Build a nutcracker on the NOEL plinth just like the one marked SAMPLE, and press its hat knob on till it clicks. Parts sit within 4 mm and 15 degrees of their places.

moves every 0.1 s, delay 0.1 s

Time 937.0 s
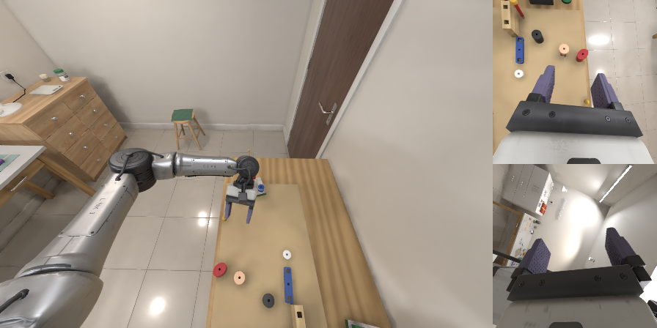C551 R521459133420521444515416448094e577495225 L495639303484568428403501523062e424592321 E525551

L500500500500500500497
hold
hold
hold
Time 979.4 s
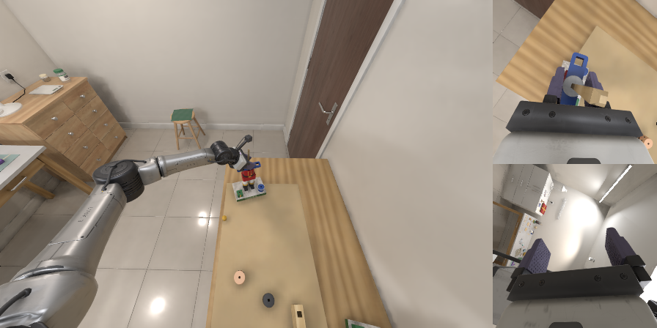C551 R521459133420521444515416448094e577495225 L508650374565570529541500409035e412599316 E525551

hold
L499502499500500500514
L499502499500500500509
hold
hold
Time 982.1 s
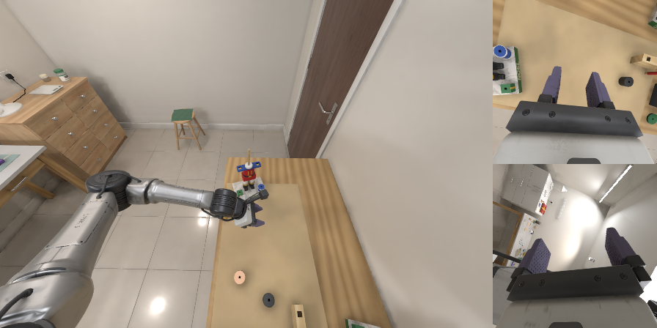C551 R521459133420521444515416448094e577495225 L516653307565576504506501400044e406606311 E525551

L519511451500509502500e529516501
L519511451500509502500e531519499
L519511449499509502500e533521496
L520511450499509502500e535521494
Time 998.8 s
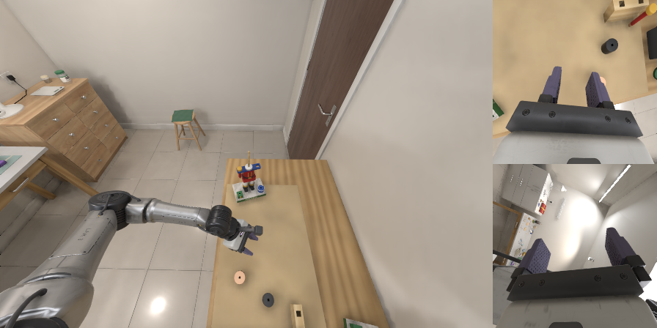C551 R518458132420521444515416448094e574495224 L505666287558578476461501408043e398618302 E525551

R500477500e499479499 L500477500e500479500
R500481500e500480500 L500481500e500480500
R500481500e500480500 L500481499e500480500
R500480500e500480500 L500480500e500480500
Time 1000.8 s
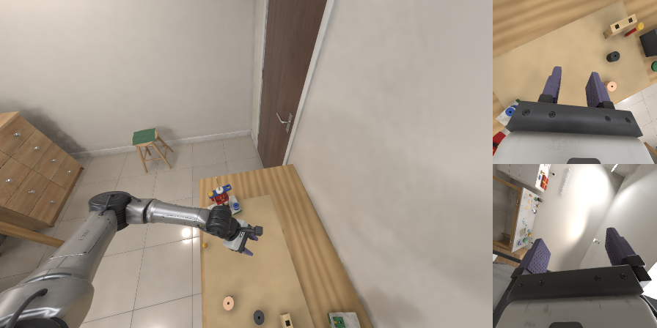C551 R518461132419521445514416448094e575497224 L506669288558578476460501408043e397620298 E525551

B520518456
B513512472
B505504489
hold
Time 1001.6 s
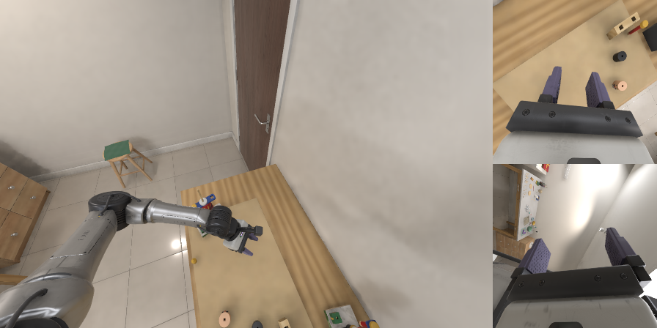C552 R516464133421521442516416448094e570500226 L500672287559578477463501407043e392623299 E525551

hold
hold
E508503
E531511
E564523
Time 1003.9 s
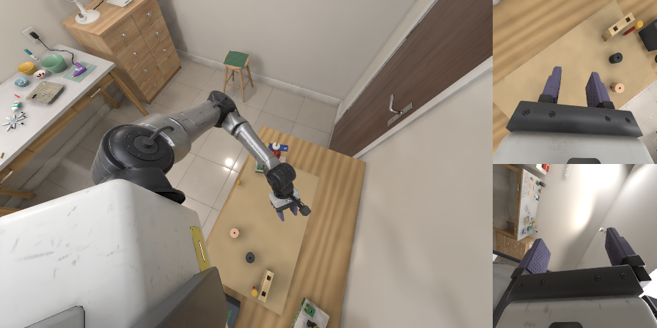C567 R446456149403521515475416452094e550492177 L540666263523577440407500464043e477619352 E569567

L484512459499507499500
L483514456498508500500
L482515454498508500500
L481514454498508499500
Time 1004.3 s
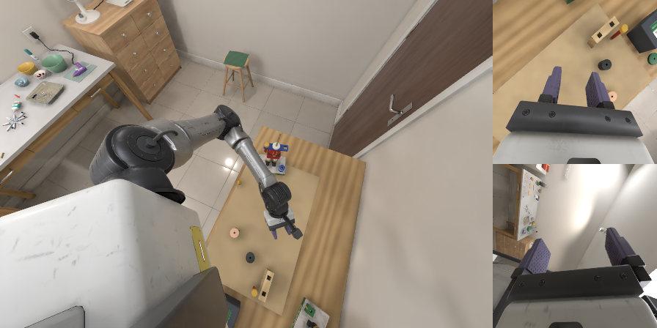C567 R446456149403521515475416452094e550492177 L533672246517576437403500474043e481628343 E569567

L480513455498507499500e510520472
L480513455498507500500e510519470
L482513455498508500500
L483514456499508500500
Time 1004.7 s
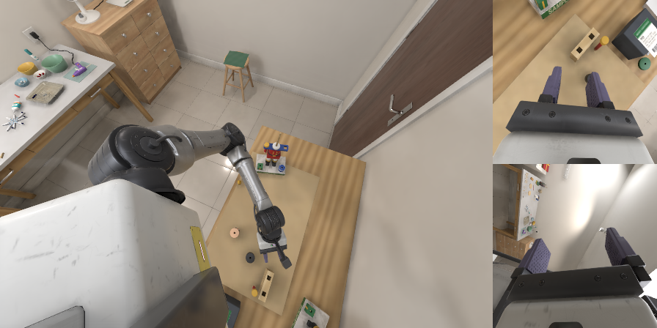C567 R446456149403521515475416452094e550492177 L525678226510574433401500486043e485637330 E569567

L483515458499508500500
L482514460498508500500
L482513461498507500500
L482512462498506500500
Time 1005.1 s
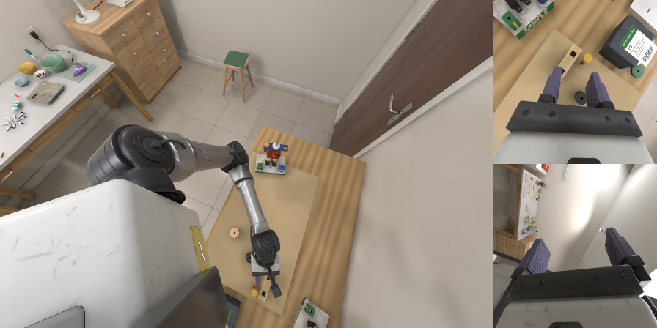C567 R446456149403521515475416452094e550492177 L518684209503572431400500497043e488645315 E569567

L486510468499505500500
L489508476499505500500
L494505484
L496503489500502500500
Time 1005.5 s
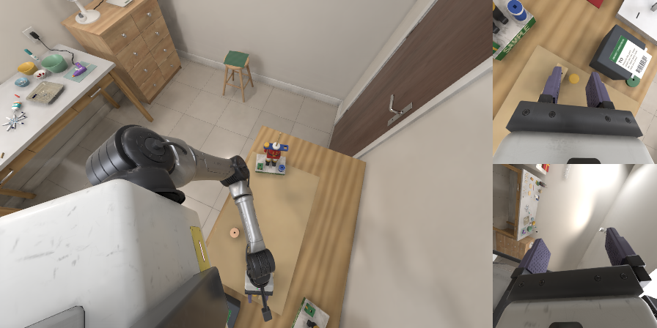C567 R446456149403521515475416453094e550492177 L510689193495571429400500507043e489649303 E569567

L497501494
hold
hold
L500500500
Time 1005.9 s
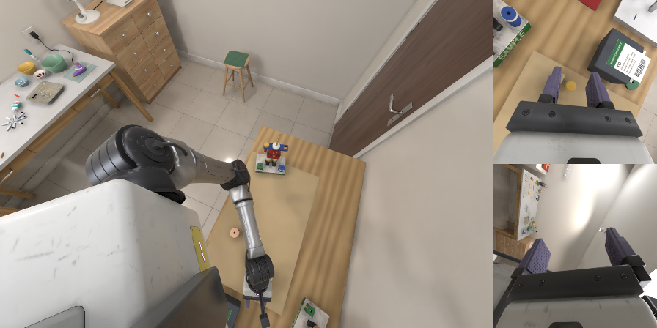C567 R446456149403521515475416453094e550492177 L509690190494571429400500508043e489650301 E569567

hold
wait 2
L500505500
L499511500
L499517501
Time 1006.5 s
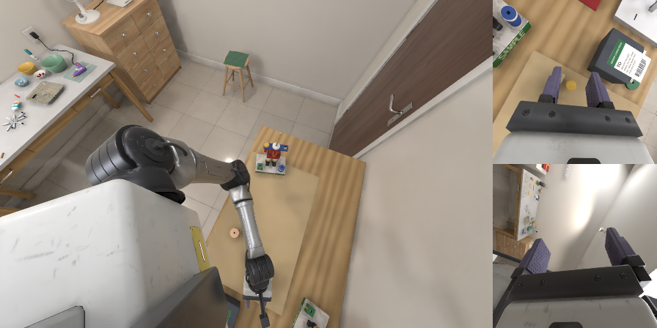C567 R446456149403521515475416452094e550492177 L509691190494571429400500508043e489650300 E569567

L499522502
L500522502
L500518502
L500512501
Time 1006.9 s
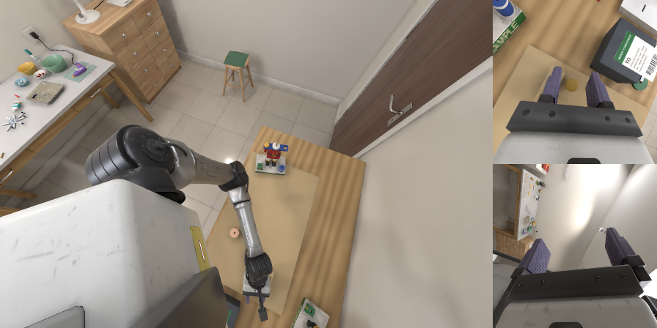C567 R446456149403521515475416452094e550492177 L509699190494571429400500508043e488651299 E569567

L500506500
L500502499
hold
hold
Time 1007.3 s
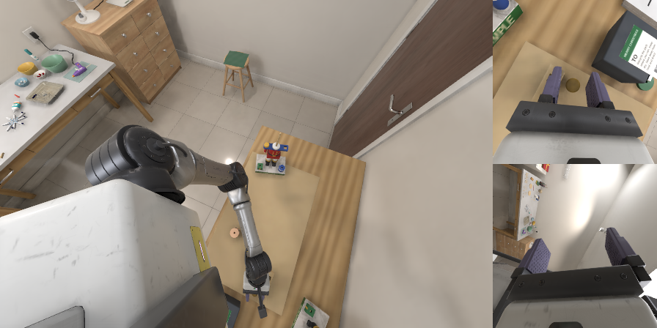C567 R446456149403521515475416453094e550492177 L509703190494570429400500508043e487651299 E569567

L500500500499500500476
hold
hold
hold
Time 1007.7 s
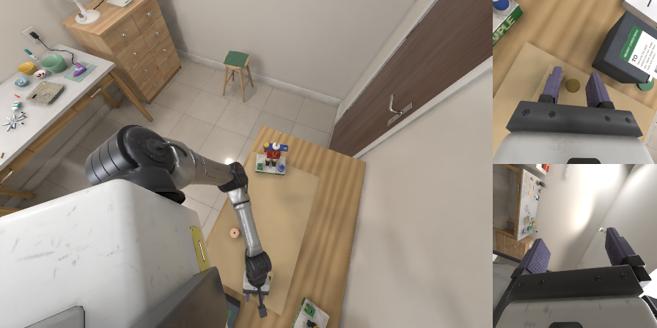C567 R446456149403521515475416452094e550492177 L509703190494570429400500508043e487651299 E569567

hold
hold
hold
hold
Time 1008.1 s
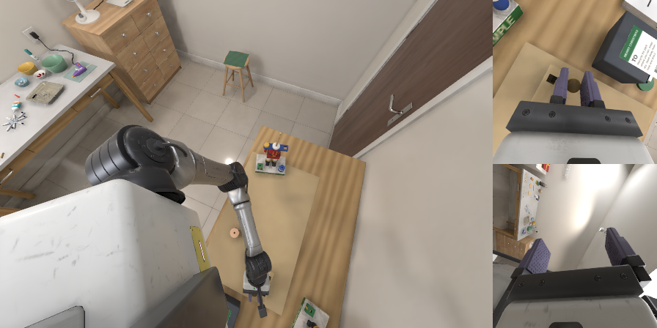C567 R446456149403521515475416452094e550492177 L509703190494570429400500508023e487651299 E569567

L500499500
L501494501e504498502
L501487501e505497504
L502479502
L502474502
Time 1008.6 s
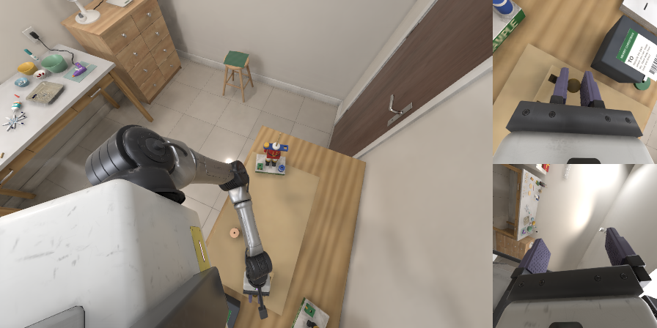C567 R446456149403521515475416452094e550492177 L509699191494570429400500508023e488651300 E569567

L501475504500501500500
L500480506
L500489504500501500500
hold
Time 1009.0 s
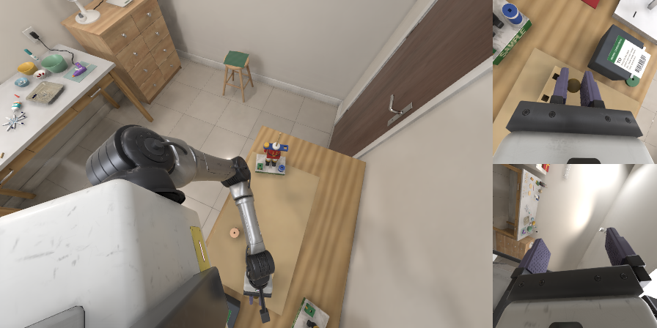C567 R446456149403521515475416452094e550492177 L510689193494570429400501509023e490649303 E569567

hold
L500500500
L500498501
L501491504500501500500
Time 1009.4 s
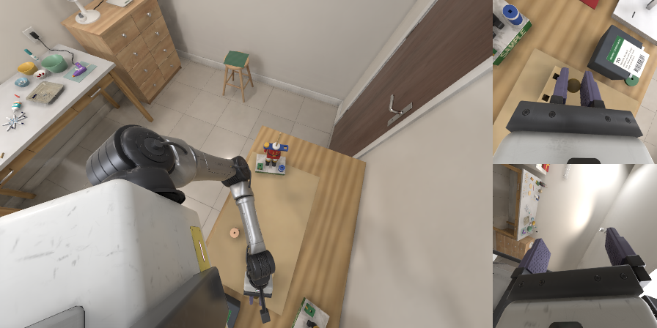C567 R446456149403521515475416452094e550492177 L510688193493570429400500510023e490649304 E569567

L502483508500502500500
L505476517500504500500
L507472526500505500500
L509474536500506500500
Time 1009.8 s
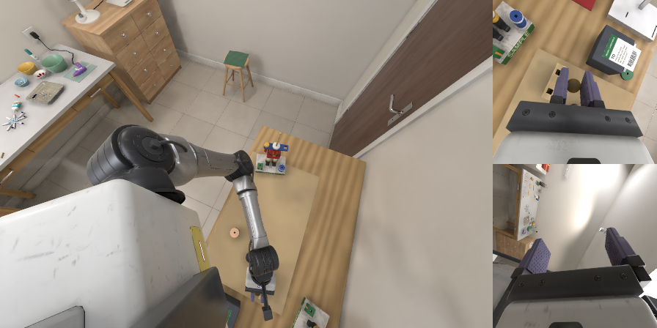C567 R446456149403521515475416453094e550492177 L511680198491570429401501514023e493646308 E569567

L509479543500507500500
L512484547500507500500
L514486548500507501500
L515486550500507501500
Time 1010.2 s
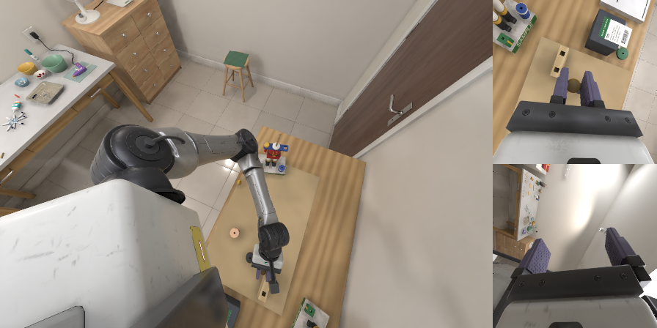C567 R446456149403521515475416452094e550492177 L515672215485570430402501522023e497635324 E569567

L514486551500507500500
L513486552500507500500
L513487551500507500500
L513487551500506500500
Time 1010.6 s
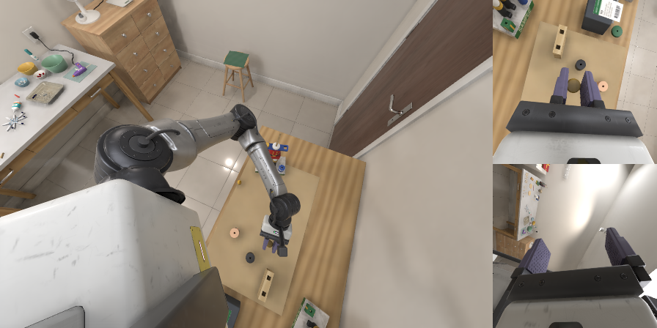C567 R446456149403521515475416452094e550492177 L522665240477570433406501534023e495622340 E569567

L512487551500506500500
L511488551501507500500
L512489551501507500500e490477519
L513490550500507501500e491479516
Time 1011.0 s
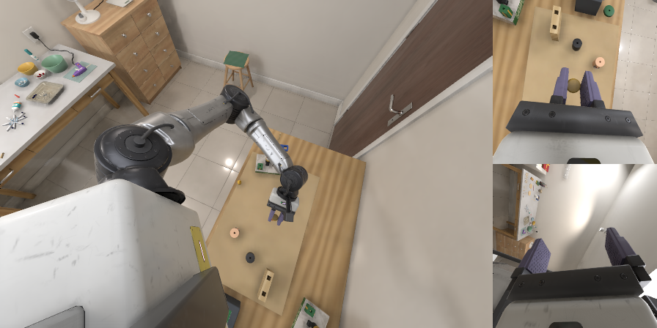C567 R446456149403521515475416452094e550492177 L527660260471570435409501541023e489611352 E569567

L513490550500507501500e492482513
L513488550500507500500e493482511
L514486552501507500500
L515487552501507500500
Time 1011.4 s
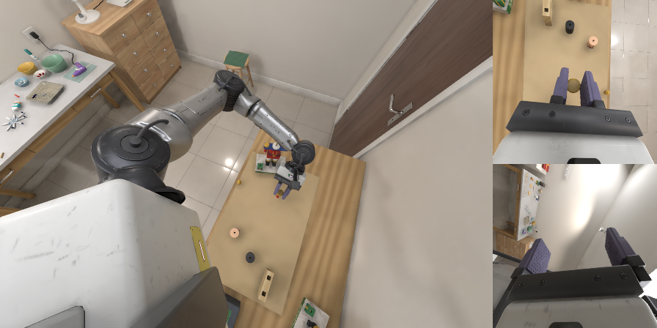C567 R446456149403521515475416453094e550492177 L533654285464570439414501552023e486603358 E569567

L515489550500507500500
L514488548500507500500
L514488547501507500500
L513489548501506500500
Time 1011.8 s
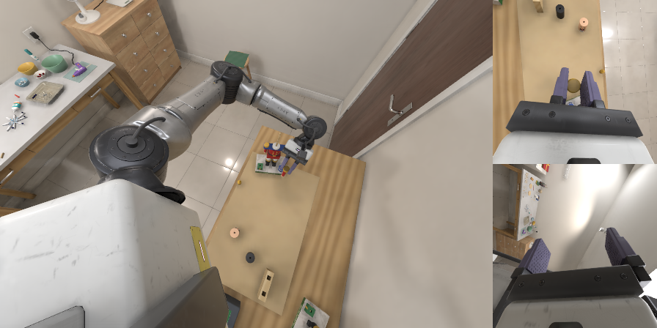C567 R446456149403521515475416453094e550492177 L539649304458570442420501559023e485597361 E569567

L512491549501506500500
L511492550501507500500
L510494549501507501500
L510499543501506501500
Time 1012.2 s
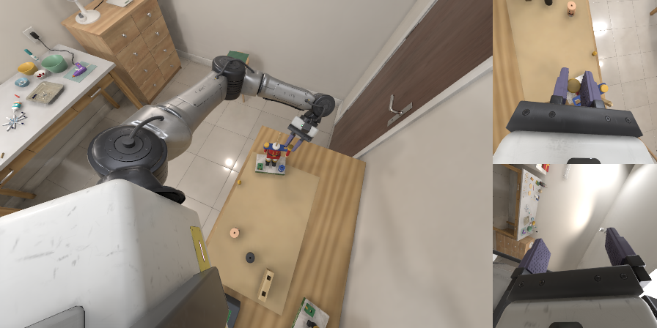C567 R446456149403521515475416452094e550492177 L545644329452570447426501568023e487593361 E569567

L509505535501506500500
L506510524501505500500
L504513514501503500500
L502512506
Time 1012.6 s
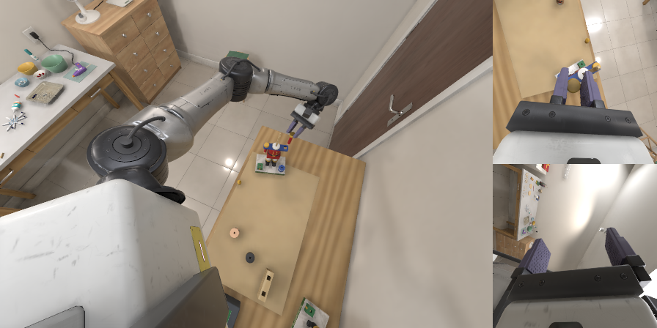C567 R446456149403521515475416452094e550492177 L548646342448570450432501573023e493592359 E569567

L500508502501501500500
L500503501
L500501501
hold
hold
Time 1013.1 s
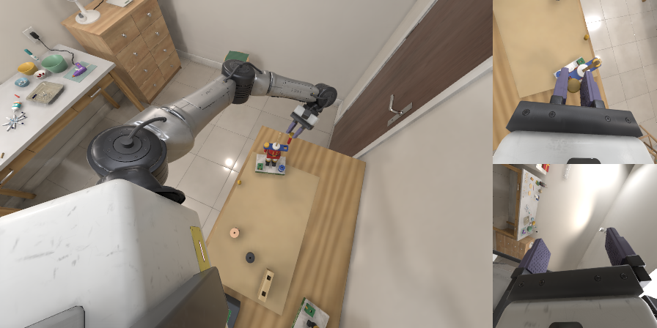C567 R446456149403521515475416452094e550492177 L549648344448570452432501574023e494593357 E569567

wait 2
L499500498
L498500497
L496500495e496497503
L495501494
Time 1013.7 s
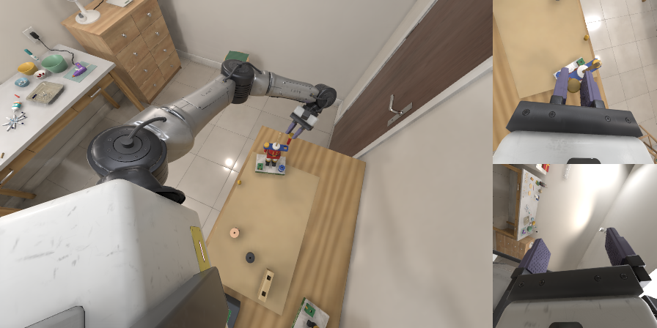C567 R446456149403521515475416453094e550492177 L548649343448570452433500574023e494593358 E569567

L497501495
L498501497
L499501499
hold
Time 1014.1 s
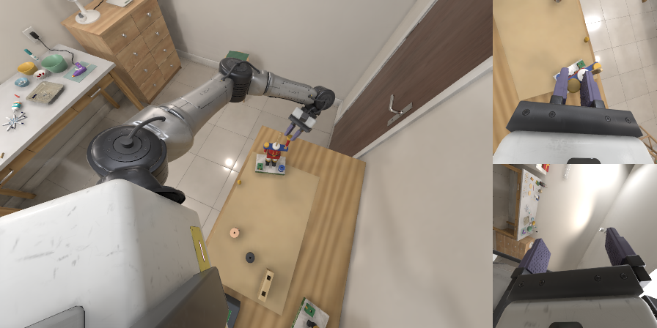C567 R446456149403521515475416453094e550492177 L547649341448570452432500574023e492593359 E569567

L500503500
L500505499
L500507499
L501506500
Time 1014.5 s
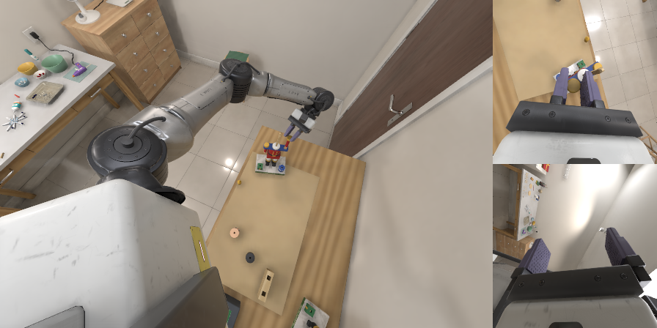C567 R446456149403521515475416452094e550492177 L547651341448570452432500574023e492593358 E569567

L501504500
hold
hold
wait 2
L499505500
